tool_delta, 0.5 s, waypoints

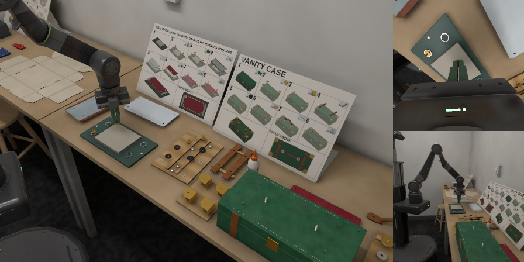R -293 764 992, 1 100 0, 95 0 32, 2. Base. Camera 834, 0 64 77, 100 0 0

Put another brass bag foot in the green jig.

R558469526500501500498
